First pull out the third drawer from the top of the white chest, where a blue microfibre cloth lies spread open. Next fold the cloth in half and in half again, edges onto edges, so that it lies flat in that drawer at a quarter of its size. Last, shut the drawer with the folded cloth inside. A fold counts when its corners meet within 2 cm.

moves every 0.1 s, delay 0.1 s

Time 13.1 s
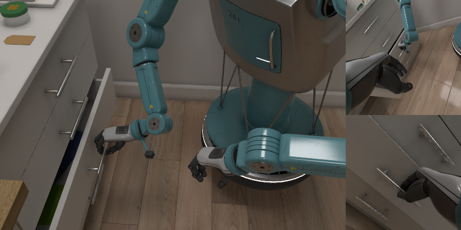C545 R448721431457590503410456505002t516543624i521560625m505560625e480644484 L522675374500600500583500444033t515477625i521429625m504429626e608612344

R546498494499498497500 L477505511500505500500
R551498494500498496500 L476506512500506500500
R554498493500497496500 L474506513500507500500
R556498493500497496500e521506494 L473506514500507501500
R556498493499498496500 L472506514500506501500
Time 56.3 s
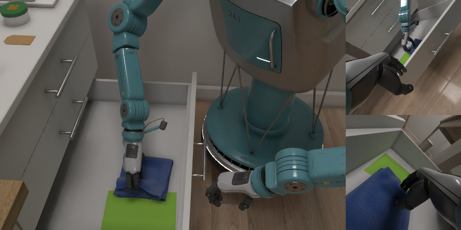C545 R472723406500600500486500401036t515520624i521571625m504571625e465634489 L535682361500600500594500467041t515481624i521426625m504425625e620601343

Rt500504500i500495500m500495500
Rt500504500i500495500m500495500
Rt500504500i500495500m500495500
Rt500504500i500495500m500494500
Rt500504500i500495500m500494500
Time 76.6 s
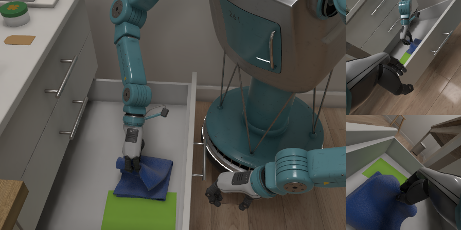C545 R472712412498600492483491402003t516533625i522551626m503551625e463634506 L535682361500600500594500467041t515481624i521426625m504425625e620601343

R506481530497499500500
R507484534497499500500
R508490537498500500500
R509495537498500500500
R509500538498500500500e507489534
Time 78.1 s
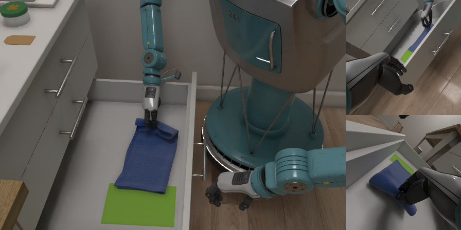C545 R482721463498599484483484403003t516534625i522551626m503551625e485629547 L535682361500600500594500467041t515481624i521426625m504425625e620601343

R502515509
R501508504
hold
hold
Rt503531487i497479490
R500500500t502521492i498489495m501498497
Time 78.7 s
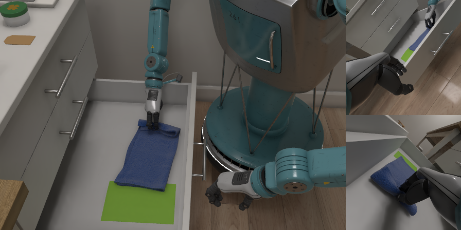C545 R483726466498599484483484403003t516534625i522551626m503551625e490631547 L535682361500600500594500467041t515481624i521426625m504425625e620601343

Rt500501498i499508500m501511500
Rt500487499i500521499m501524501
Rt500483500i500520500m501520500
Rt500483500i500519498m500515499
Rt500493500i500508499m500505499
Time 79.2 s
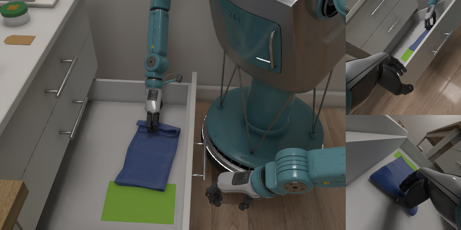C545 R483726466498599484483484403034t515522624i521571626m504572626e490631547 L535682361500600500594500467041t515481624i521426625m504425625e620601343

Rt500499500i500502500m500501500
hold
hold
R500499501i500499500
R500498501
R500498501
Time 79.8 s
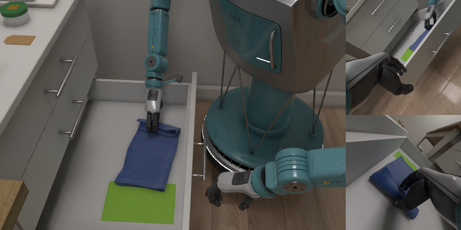C545 R483726466498599484483484403041t515519624i521575626m504574625e490631548 L535682361500600500594500467041t515481624i521426625m504425625e620601343

R500496501
R500492501
R501487502
R501483503501500500500
R503482504504501500500
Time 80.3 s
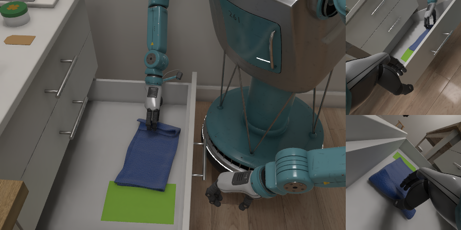C545 R483723467498599484483484403041t515519624i521574626m504574625e488629549 L535682361500600500594500467041t515481624i521426625m504425625e620601343

R504482504507503499500e470481499
R506482506509503498500
R507481508510503498500
R507483507510503498500
R505487505508502498500
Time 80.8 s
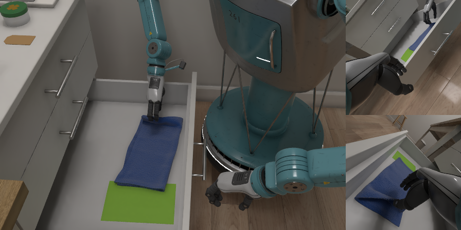C545 R486713470499600496479496402041t515519624i521574626m504574625e475619550 L535682361500600500594500467041t515481624i521426625m504425625e620601343

R503493503504501499500
hold
hold
hold
R498501491
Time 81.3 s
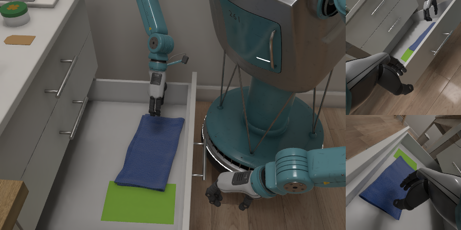C545 R487709472500600504477504403041t515519624i521574626m504574625e472617549 L535682361500600500594500467041t515481624i521426625m504425625e620601343

R496502481
R495503472499499500500
R494504468
R492504461498500500500
R490505456498500501500
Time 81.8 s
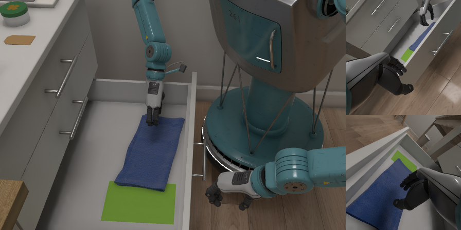C545 R484711457500600502478502403041t515519624i521574626m504574625e471625540 L535682361500600500594500467041t515481624i521426625m504425625e620601343

R491505453498499501500e493521465
R491505452498499500500
R490505451 L500500500
R490505452498499500500
R491507455
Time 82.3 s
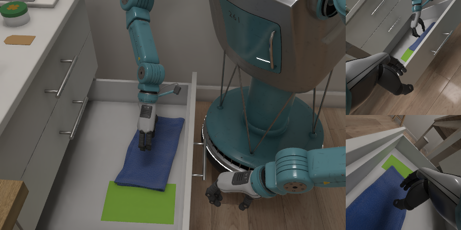C545 R480714434500600499479499402041t515519624i521574626m504574625e469634524 L535682361500600500594500467041t515481624i521426625m504425625e620601343

R491510459
R493512465499500500500
R494513472
R496513480
R496510485
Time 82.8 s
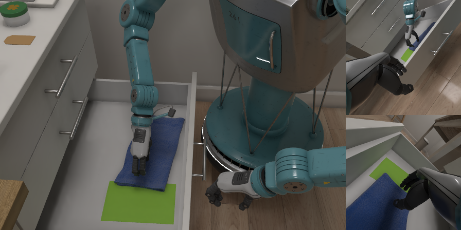C545 R477720414500600498479498402041t515519624i521574626m504574625e471640503 L535682362500600500594500467041t515481624i521426625m504425625e620601343

R498506492
hold
hold
hold
R500504501500500501500
R500513501
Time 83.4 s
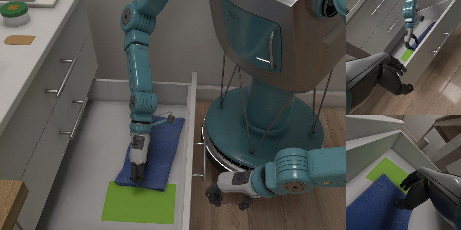C545 R476722412500600498479498402041t515519624i521574626m504574625e471640501 L535682362500600500594500467041t515481624i521426625m504425625e620601343

R500517500
R500516500
R500512500
R501507500499500500500
R500505501
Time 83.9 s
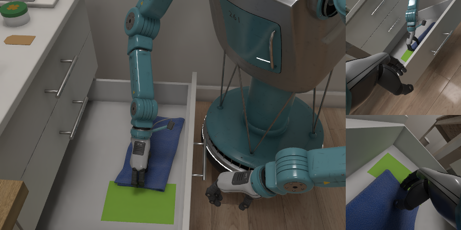C545 R476729412499600497479497402040t515518624i521574625m504574625e475643498 L535682362500600500594500467041t515481624i521426625m504425625e620601343

Rt500501500
R500504501t500505500i500495500m500496500
R500503500
R499503498i500495500m500496500
R499503498t501505500i500495500m500496500
R499503498t501505500i500495500m500496501
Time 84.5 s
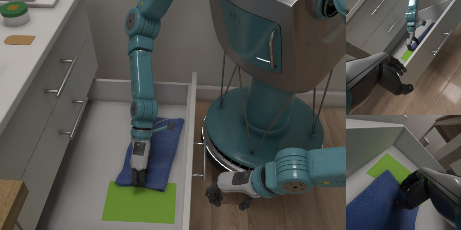C545 R476729411499600497479497402033t515521624i521569625m504569625e475643498 L535682362500600500594500467041t515481624i521426625m504425625e620601343

R499503498i500495500m500496501
R499503498t500505500i500494500m500496501
R499503498t500505500i500495500m500495500
R499503498t500506500i500494500m500495500
R499503498t500506500i500494500m500495500
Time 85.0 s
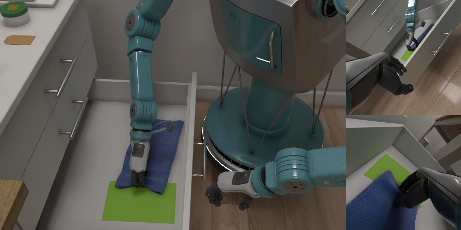C545 R476729410499600497479496402023t515525625i521562626m504563625e475643496 L535682362500600500594500467041t515481624i521426625m504425625e620601343

R499503498t500506500i500494500m500495500
R499504498t500507500i500494500m500495500
R499504498t500507499i500493499m500495500
R499503498t500503499i500493499m500495500
Ri500493499m500495500
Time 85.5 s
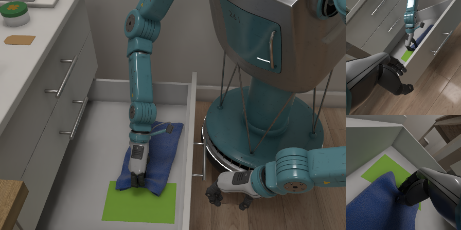C545 R475728408499600497479496402011t515529625i521555626m504556625e475642494 L535682362500600500594500467041t515481624i521426625m504425625e620601343

R500503500m500495500
Ri500495499m500495500
Rm500494500
Rt501511498i499495498m500498499
Rt502522494i498489495m500495496
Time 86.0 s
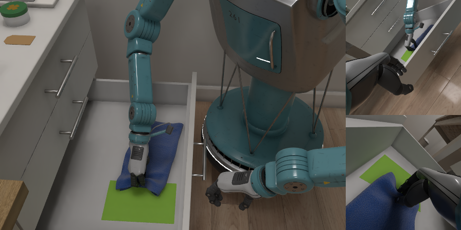C545 R475728407499600496480496402008t515527625i522549625m504551626e475642494 L535682362500600500594500467041t515481624i521426625m504425625e620601343

Rt503531489i497483492m500492494
Rt504532488i498481491
hold
Rm502492496
Rt504531488i497481490
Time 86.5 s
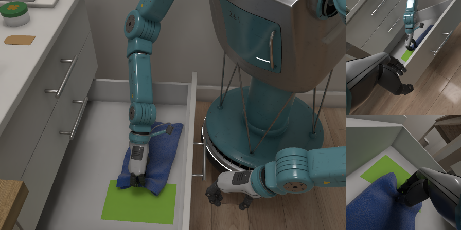C545 R475728407499600497480496402004t514530625i521549625m503549624e475642494 L535682362500600500594500467041t515481624i521426625m504425625e620601343

R500501503m502491496
R501495506
R502487509499500500500t503531488
R503479512498500501500
R504474516497500501500
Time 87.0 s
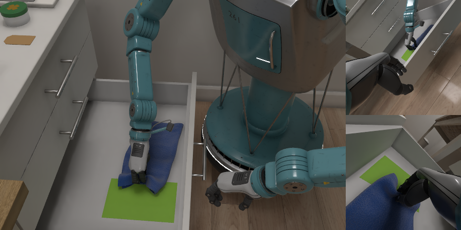C545 R476726409499600496479496402004t515530625i522548625m505549625e474642497 L535682362500600500594500467041t515481624i521426625m504425625e620601343

R505472521t503531488
R505472525498500500500
R506474528497500500500
R508478531497500501500
R508483533497500501500
